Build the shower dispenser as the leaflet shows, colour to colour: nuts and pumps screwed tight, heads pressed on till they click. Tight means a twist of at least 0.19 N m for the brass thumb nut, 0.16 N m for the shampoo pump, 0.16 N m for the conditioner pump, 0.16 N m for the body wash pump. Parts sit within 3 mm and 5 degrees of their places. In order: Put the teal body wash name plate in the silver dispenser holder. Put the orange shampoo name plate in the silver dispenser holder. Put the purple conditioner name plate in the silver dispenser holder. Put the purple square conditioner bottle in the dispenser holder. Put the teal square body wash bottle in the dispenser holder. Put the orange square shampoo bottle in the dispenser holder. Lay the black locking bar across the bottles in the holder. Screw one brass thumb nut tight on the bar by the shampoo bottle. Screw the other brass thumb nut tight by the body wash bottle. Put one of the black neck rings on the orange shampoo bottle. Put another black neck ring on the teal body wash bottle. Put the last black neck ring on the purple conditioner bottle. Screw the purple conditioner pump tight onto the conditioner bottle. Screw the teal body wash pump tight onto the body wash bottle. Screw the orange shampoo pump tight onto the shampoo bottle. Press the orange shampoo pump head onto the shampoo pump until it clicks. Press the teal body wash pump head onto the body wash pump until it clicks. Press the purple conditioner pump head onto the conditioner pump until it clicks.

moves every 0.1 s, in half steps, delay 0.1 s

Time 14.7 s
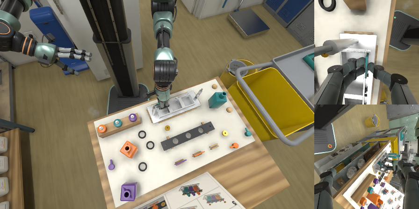C567 R426625343575565506565424502126t500425646i512574647m488574647e371584418 L511658317502600494462507592004t500511645i512490646m488490646e510597400

Lt500509500
hold
hold
hold
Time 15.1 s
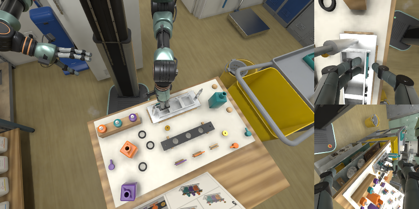C567 R426625343575565506565424502126t500425646i512574647m488574647e371584418 L511658317502600494462507592023t500520645i512480646m488480646e509597400

hold
L500494500
L503476497
L511458488
L529462461
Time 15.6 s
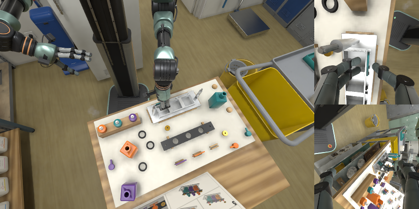C567 R426625343576565506565424502126t500425646i512574647m488574647e371584418 L512653315502600493462507592023t500520645i512480646m488480646e511597399

L549478435503500500500
L562492419504500502500
L565500413
L565504413503500500500
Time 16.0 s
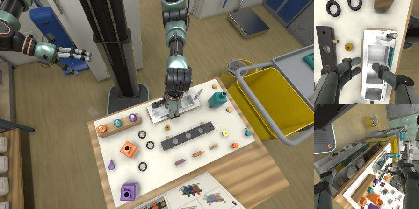C567 R426625343575565506565424502126t500425646i512574647m488574647e371584418 L522650302501600495461505592023t500520645i512480646m488480646e522598386

L562504416503500500500
L559502419
L563502418501500502500
L563502418
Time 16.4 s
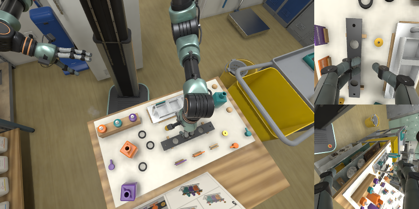C567 R426625343575565506565424502126t500425646i512574647m488574647e371584418 L537652281500600498461502592023t500520645i512480646m488480646e531594361

L562502419502500499500
L559502422502500499500
L554502428
L543500443500500500500
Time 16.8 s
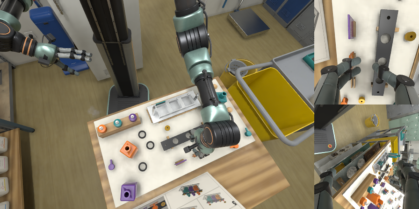C567 R426625342575565506565424502126t500425646i512574647m488574647e371584418 L549653265500600500461500592023t500520645i512480646m488480646e533589346

L529498464
L514498482
hold
hold
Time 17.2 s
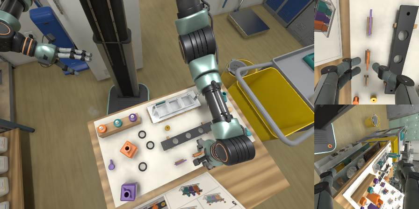C567 R426625343575565506565424502126t500425646i512574647m488574647e371584418 L554653258500600500461500592023t500520645i512480646m488480646e533582334

hold
hold
hold
L500514503502500499500
L498530504
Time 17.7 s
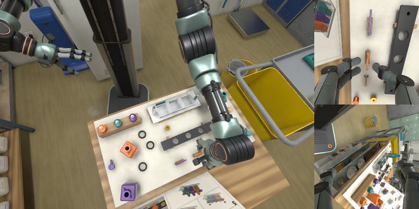C567 R426625343575565506565424502126t500425646i512574647m488574647e371584418 L554653258500600500461500592023t500520645i512480646m488480646e533582334

L498534504
L497526503
L498512501
L500502503
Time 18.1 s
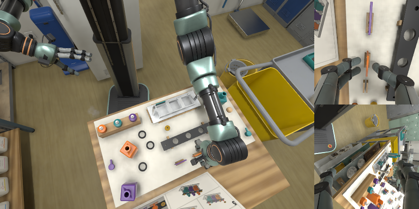C567 R426625343575565506565424502126t500425646i512574647m488574647e371584418 L554660258500600501461500592023t500520645i512480646m488480646e531582332

hold
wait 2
L498498501
Lt500496500i500504500m500504500
hold
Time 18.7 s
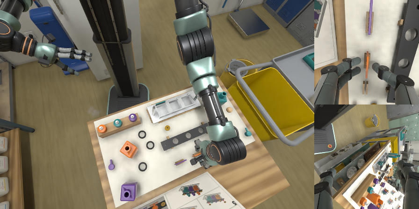C567 R426625343575565506565424502126t500425646i512574647m488574647e371584418 L554660258501600500461500592022t500520645i512481646m488481646e532582332

Li500504500m500504500
Lt500496500i500504500m500504500
Li500504500m500504500
Lt500496500i500504500m500504500
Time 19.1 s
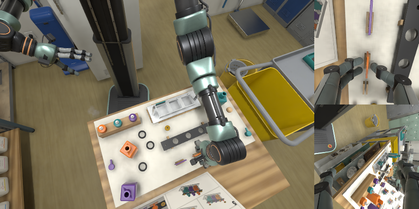C567 R426625343575565506565424502126t500425646i512574647m488574647e371584418 L554660258501600500461500592012t500515645i512485646m488486646e532582332

Lt500496500i500504500m500504500
Li500504500m500504500
Lt500496500i500504500m500504500
Li500504500m500504500
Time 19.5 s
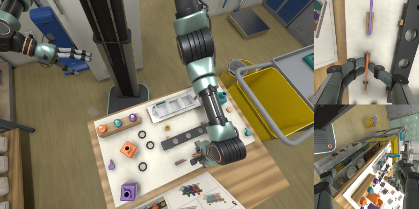C567 R426625343575565506565424502126t500425646i512574647m488574647e371584418 L554660258501600500461500592004t500511645i512490646m488490646e531582332

Lt500496500i500504500m500504500
Lt500501500i500505500m500502500
L500488503t500496498i500503498m500504498
L500470503t500490495i500507496m500508496
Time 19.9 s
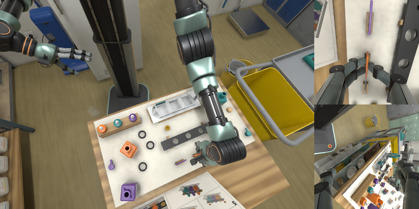C567 R426625343575565506565424502126t500425646i512574647m488574647e371584418 L554660258501600500461500592002t500511645i512493647m488492647e532582332

L498458513t500483492i500510495m500511495
L492458534
L488468562502500499500t500486493
L483480587502500496500i500511495m500511495
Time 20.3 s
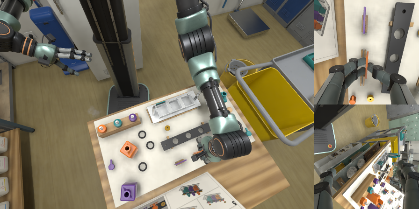C567 R426625342575565506565424502126t500425646i512574647m488574647e371584418 L553652264501600500461500592000t500508644i512492646m488492646e535586342

L481488602503500495500
L481490602505500496500
L479490601503500497500
L479490604503500497500
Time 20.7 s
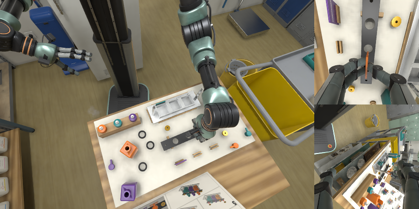C567 R426625343575565506565424502126t500425646i512574647m488574647e371584418 L549650286505600502461500592000t500508644i512492646m488493646e540591364

L481490602503500495500
L481490599503500495500
L479490601503500497500
L481490599503500497500
